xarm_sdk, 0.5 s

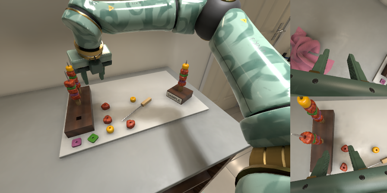R 612 -142 174, 43 0 -90, -2 -100 -1, 44. L 598 325 250, 43 3 -90, 8 -100 1, 44. Base. Head -37 39. Camera 189 -52 402, 62 -47 -62, -61 -80 0
right.set_servo_cartesian([611.8, -142.3, 174.1, -179.6, -25.6, -1.4])
right.set_gripper_position(343)
left.set_servo_cartesian([598.2, 325.2, 250.2, 179.5, -25.6, 5.0])
left.set_gripper_position(337)
base.move(0.0, 0.0, 0.0)
head.move(-37.3, 38.6)

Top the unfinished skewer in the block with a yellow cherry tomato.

right.set_servo_cartesian([590.7, -239.4, 116.3, -179.6, -25.4, -1.0])
left.set_servo_cartesian([598.1, 325.2, 250.4, 179.6, -25.6, 5.0])
